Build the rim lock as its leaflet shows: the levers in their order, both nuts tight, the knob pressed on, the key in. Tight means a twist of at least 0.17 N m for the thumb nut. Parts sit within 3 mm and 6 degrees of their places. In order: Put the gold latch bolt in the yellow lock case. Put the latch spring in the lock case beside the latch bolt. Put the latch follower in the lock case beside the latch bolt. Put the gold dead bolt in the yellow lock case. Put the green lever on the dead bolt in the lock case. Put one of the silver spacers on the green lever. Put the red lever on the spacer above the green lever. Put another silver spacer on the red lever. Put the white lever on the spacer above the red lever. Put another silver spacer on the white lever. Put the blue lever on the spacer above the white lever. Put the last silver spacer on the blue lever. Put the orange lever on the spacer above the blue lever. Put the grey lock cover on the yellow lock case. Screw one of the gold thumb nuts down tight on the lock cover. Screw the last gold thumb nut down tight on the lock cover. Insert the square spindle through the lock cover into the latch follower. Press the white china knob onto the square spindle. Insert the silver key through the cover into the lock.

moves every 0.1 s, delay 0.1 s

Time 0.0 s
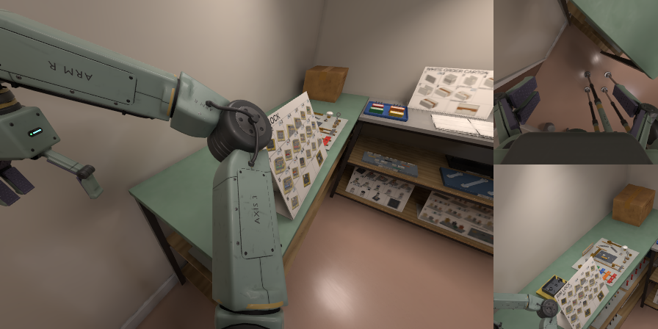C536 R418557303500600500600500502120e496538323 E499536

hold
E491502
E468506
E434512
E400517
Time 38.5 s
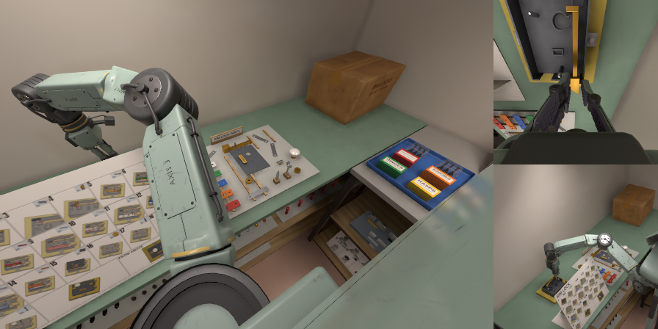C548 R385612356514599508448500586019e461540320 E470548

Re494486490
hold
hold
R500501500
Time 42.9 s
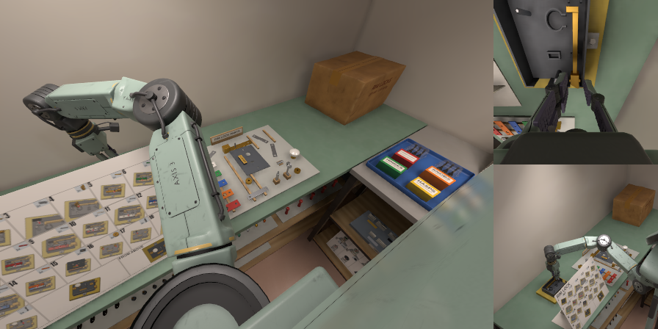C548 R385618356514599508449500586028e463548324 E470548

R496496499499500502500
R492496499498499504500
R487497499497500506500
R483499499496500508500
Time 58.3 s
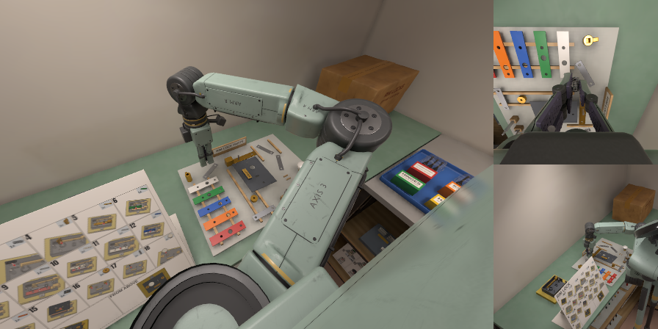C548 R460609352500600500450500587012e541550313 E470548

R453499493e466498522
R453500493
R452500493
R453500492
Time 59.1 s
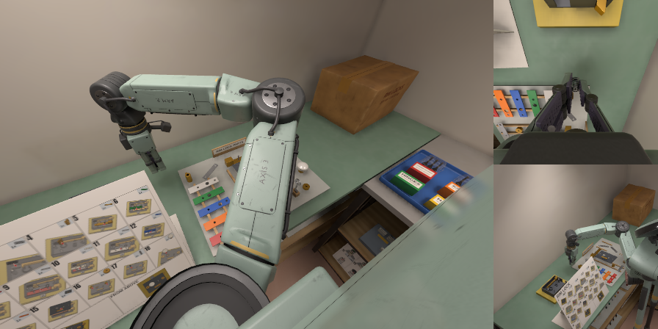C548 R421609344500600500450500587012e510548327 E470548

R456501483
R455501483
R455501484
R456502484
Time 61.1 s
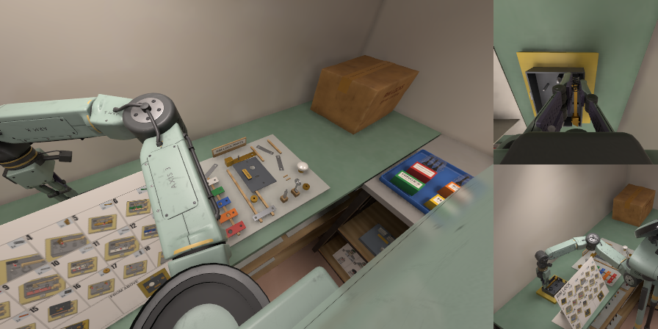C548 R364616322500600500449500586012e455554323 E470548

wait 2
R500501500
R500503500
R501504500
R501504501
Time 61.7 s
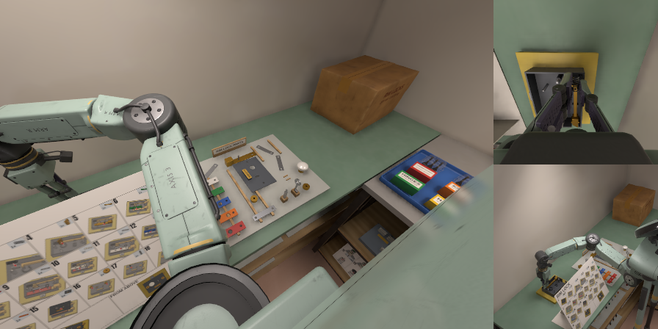C548 R365617322500600499449500586012e455555323 E470548

R500503501
R500503501
R500502500
hold
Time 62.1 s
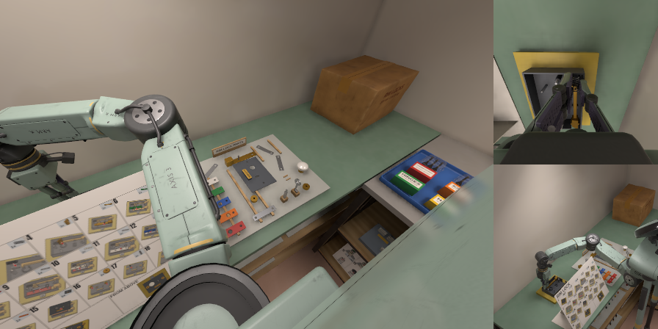C548 R365618322500600499449500586012e455555324 E470548

hold
hold
hold
hold
R500500499
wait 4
R500501500500500500509
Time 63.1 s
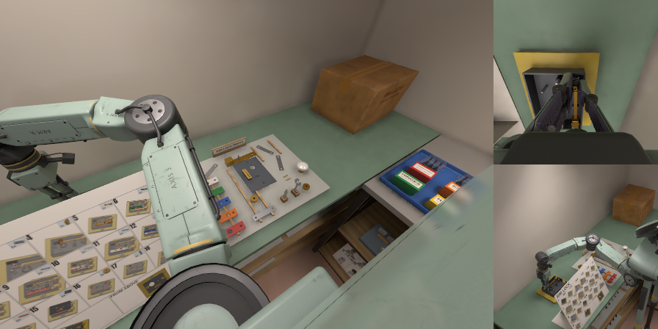C548 R365618322500600500449500586012e455555324 E470548

hold
hold
hold
hold
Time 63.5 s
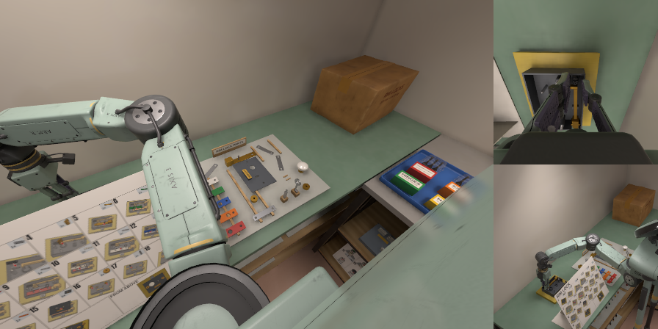C548 R365618322500600500449500586021e455555324 E470548

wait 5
R500497500
R500493500
R501487500
R504483501
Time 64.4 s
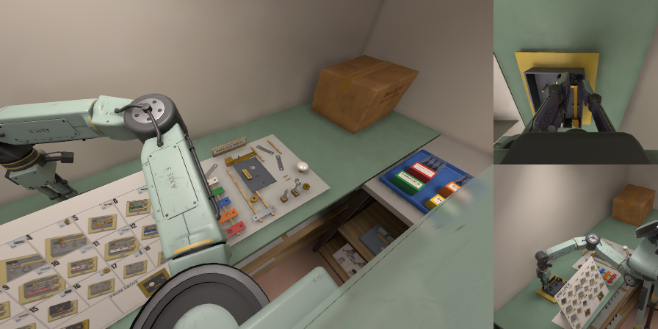C548 R365616322500600499449500586021e455554323 E470548

R513483504
R524486507
R534490510
R540493512
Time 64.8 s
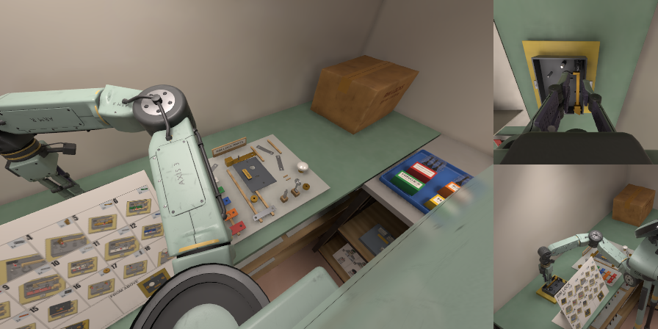C548 R374610324500600500449500586021e464550325 E470548

R544495514
R544497515500499499503
R544499515
R544500515500498499505e543501504
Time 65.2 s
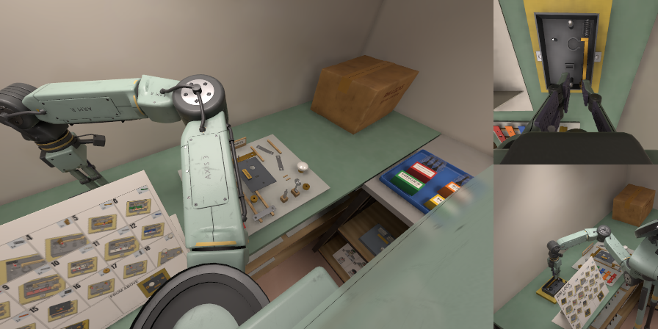C548 R392608331500600500448500585024e482547328 E470548

R545501515500498500500
R545502515499497500500
R545502515
R545501515500498499504
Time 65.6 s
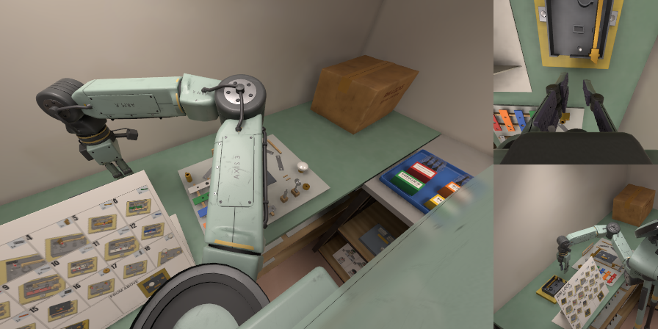C548 R411609337499600500445500584026e501548328 E470548

R545500515500498499500
R545500515500498499503
R545501515500498499500
R544503515500498500500e538508490
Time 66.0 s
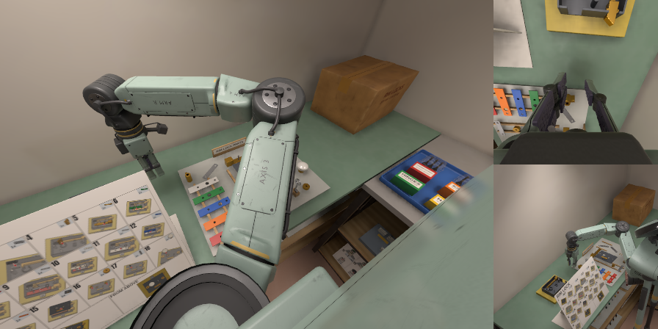C548 R429609343500600500443500582032e518548325 E470548

R540509514500498500500
R535516513
R526521510
R515522507500500499504
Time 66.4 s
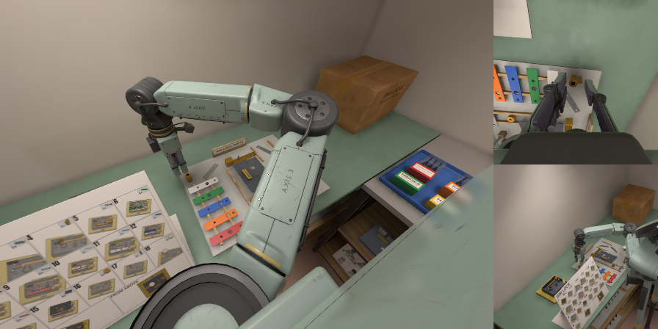C548 R444615348499600500441499581032e530553321 E470548

R508520503
R503516502
R501510500500500500497
R500507500
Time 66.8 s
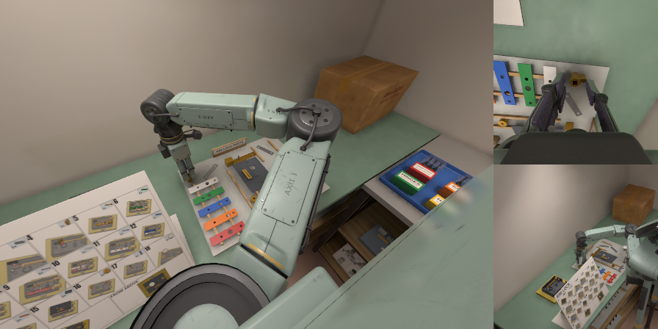C548 R446622349500600500441500581035e532556321 E470548

hold
hold
hold
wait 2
R500501500500500500493
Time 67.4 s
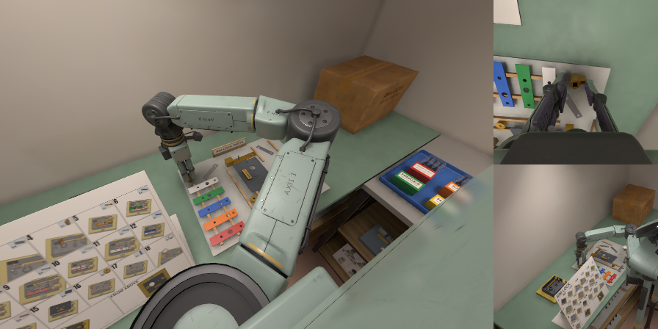C548 R446622349500600500441500581033e532557321 E470548

R500503499
hold
hold
hold
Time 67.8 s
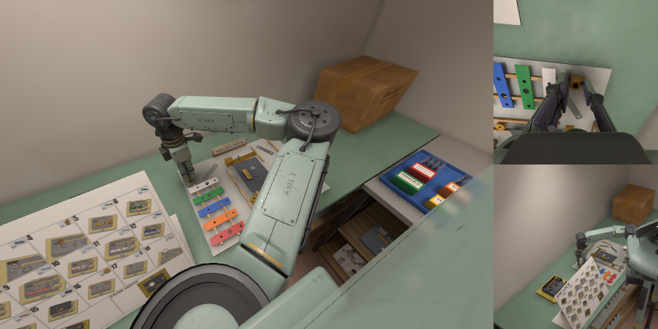C548 R446623349500600500441500581026e532557321 E470548

R500500500500500500486
hold
hold
hold
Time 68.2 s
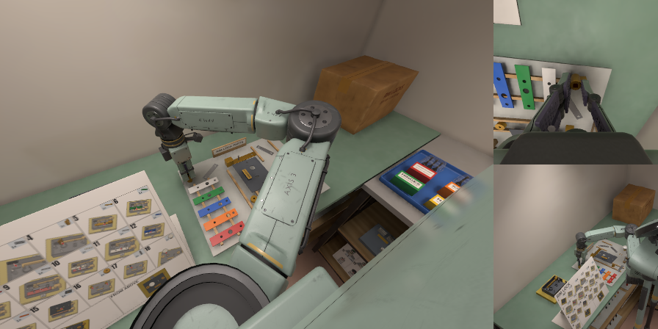C548 R446623349500600500441500581018e532557321 E470548

hold
R500500500500500500493
R500500500500500500504
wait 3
R500498500
R500496500
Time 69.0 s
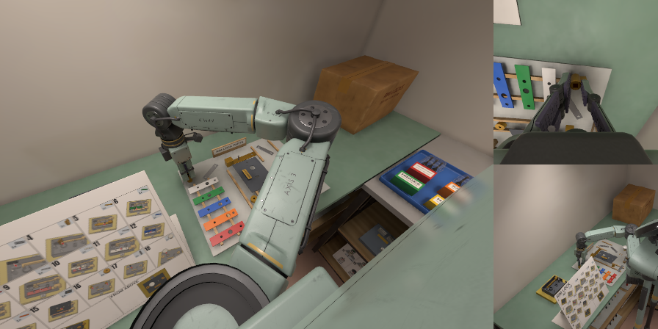C548 R446623349500600500441500581018e532557321 E470548

R500492500
R500488500
R497482500
R493476498
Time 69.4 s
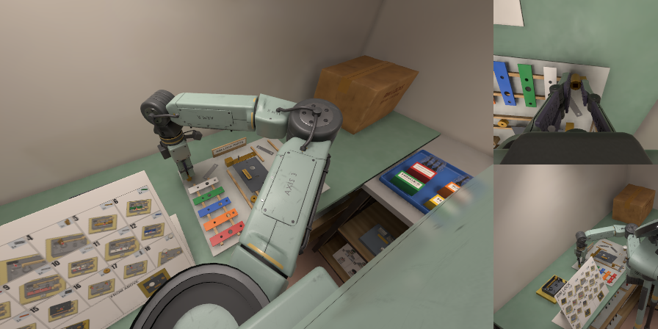C548 R446619349500600500441500581018e532554321 E470548

R487472496
R482470493
R474476490
R467485487500501500500
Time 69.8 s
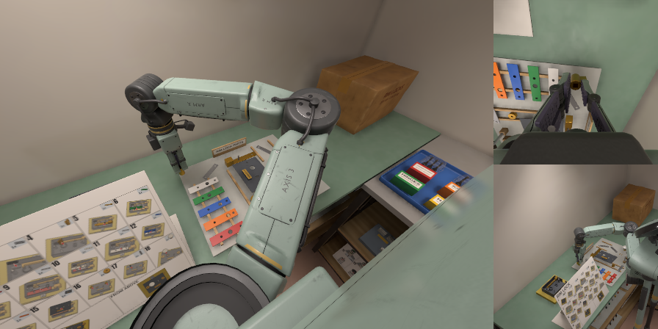C548 R440608347500600500441500581018e525548322 E470548

R462493486500502500500e468496510
R460497485500502500500
R459499484500502501500
R458499483500502501500
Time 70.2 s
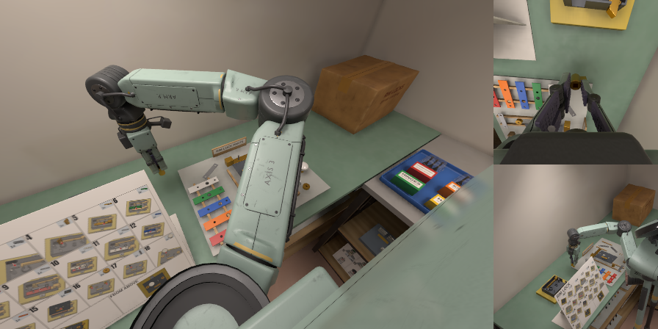C548 R424605341501600500443500582018e511546326 E470548

R458499483500502500500
R458499483500502500500
R459499484500502501500
R458498483500502501500
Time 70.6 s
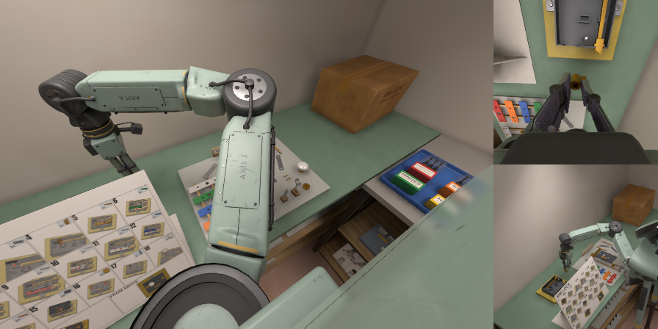C548 R407604334501600500446500584018e495545328 E470548

R458498483500502501500
R458498483501502500500e460502499
R459500483501502500500
R460502483500502501500
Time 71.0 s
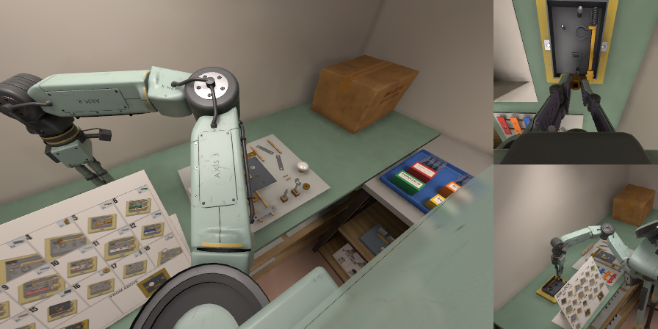C548 R390604327501600500448500585018e477545327 E470548

R464506484
R471509486500501501500
R481513490
R489515495
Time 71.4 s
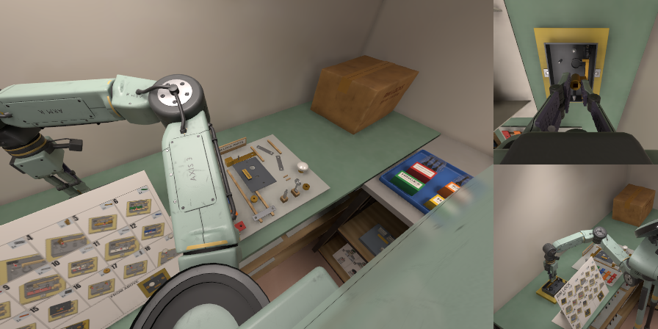C548 R376607321500600500450500586018e466548325 E470548

R496515498
R499514499500500500500
R500510500
R500507500
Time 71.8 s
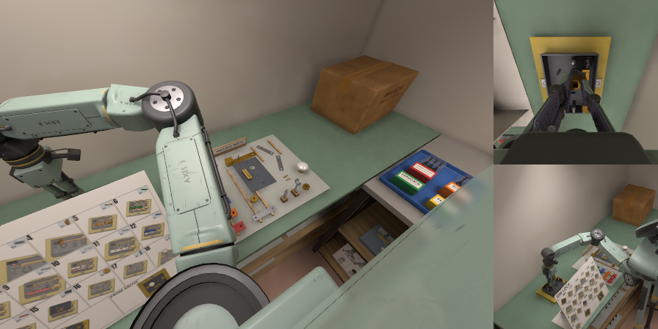C548 R374613320500600500450500586018e464550326 E470548

hold
hold
hold
hold
hold
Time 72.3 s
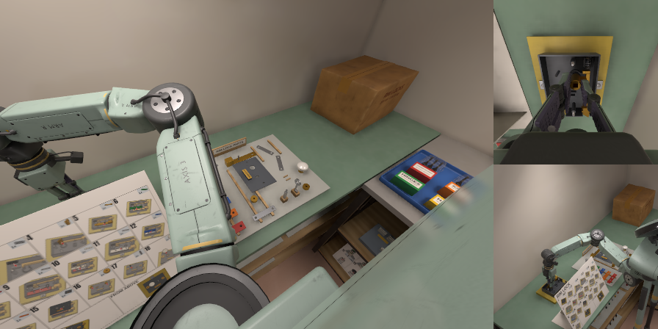C548 R374615320500600500450500586018e465550326 E470548

R500500500
R500501500
R500502500
R500502499
R500502499
hold
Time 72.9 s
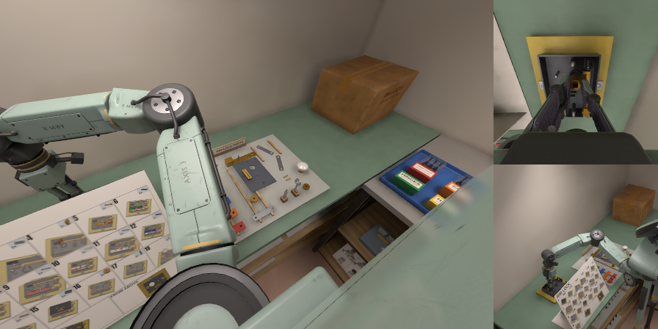C548 R374616320500600500450500586018e464551326 E470548

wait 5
R500501500
hold
R500503500
R500503499
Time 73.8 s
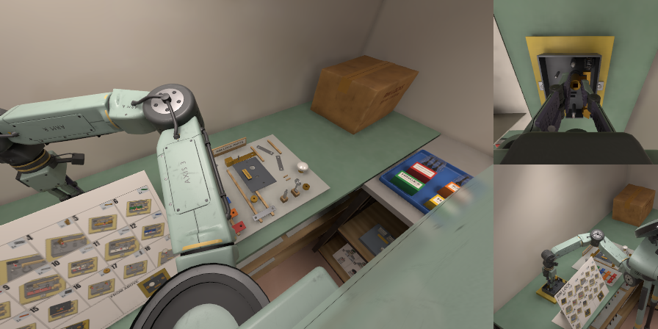C548 R374616320500600500450500586018e464551326 E470548

R500504499
R500504500
R500504500
R500503500
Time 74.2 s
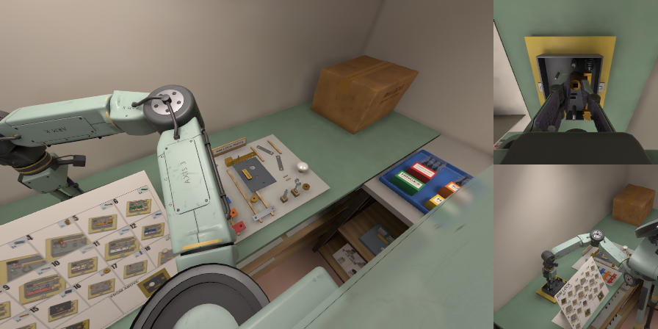C548 R374618319500600500450500586018e464552326 E470548

R500502500
R500502500
hold
hold
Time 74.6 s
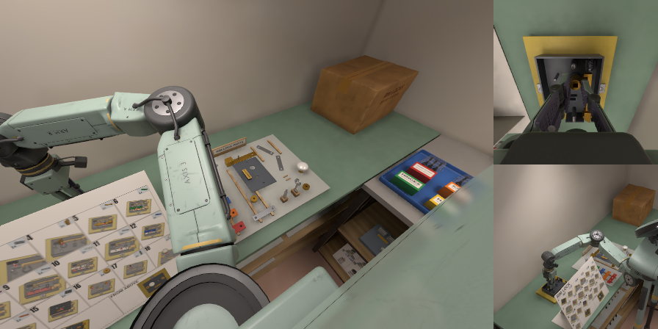C548 R374619319500600500450500586018e464552326 E470548

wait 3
R500500500500500500514
R500500500500500500511
hold
hold
